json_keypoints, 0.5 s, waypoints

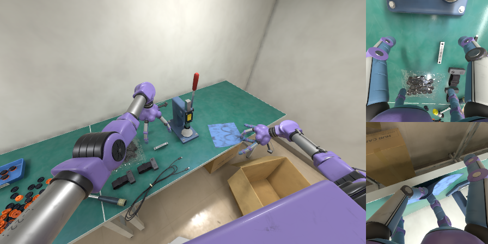R 543 -621 39, 53 46 -72, 42 59 69, 0, tips 0 -10 177, 121 0 174, 0 10 176, -127 0 172. L 736 -40 148, 0 0 -100, -49 -87 0, 195, tips 0 110 179, 110 0 179, 0 -110 179, -110 0 179. Camera 98 -26 784, 68 -23 -69, -32 -95 0
{"right": {"points": [479.4, -675.4, 125.4, 538.4, -626.7, 32.4, 546.8, -614.8, 46.2], "thumb": [0.0, -9.5, 177.1], "index": [121.2, 0.2, 174.4], "middle": [0.0, 9.8, 176.2], "ring": [-127.3, 0.0, 172.2]}, "left": {"points": [735.8, -40.2, 267.6, 682.7, -133.8, 147.6, 788.9, 53.5, 147.7], "thumb": [0.0, 109.8, 178.8], "index": [109.9, 0.0, 178.8], "middle": [0.0, -109.9, 178.8], "ring": [-109.9, 0.0, 178.8]}}

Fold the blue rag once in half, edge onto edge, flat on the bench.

{"right": {"points": [532.0, -652.8, 208.2, 575.1, -607.0, 105.6, 582.8, -592.6, 117.2], "thumb": [0.0, -7.5, 176.1], "index": [120.3, 0.2, 174.4], "middle": [0.0, 6.7, 174.3], "ring": [-131.2, 0.0, 169.4]}, "left": {"points": [735.9, -40.1, 267.6, 682.8, -133.8, 147.7, 789.0, 53.6, 147.6]}}
